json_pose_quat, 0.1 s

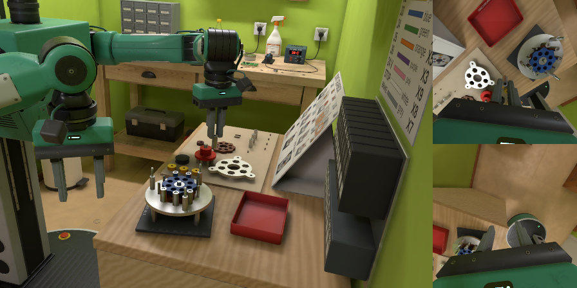R 460 -431 182, 0 0 -100, -88 -48 0, 46. L 610 -87 176, 0 0 -100, -78 -62 0, 12. Camera 766 -878 503, -17 90 -41, 98 21 6
{"right": {"position": [0.460, -0.431, 0.182], "rotation": [0.000, 0.860, -0.510, 0.000], "gripper": 0.046}, "left": {"position": [0.610, -0.087, 0.176], "rotation": [0.001, -0.901, 0.434, 0.001], "gripper": 0.012}}

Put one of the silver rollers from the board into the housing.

{"left": {"position": [0.602, -0.128, 0.178], "rotation": [0.001, -0.901, 0.434, -0.002], "gripper": 0.010}}
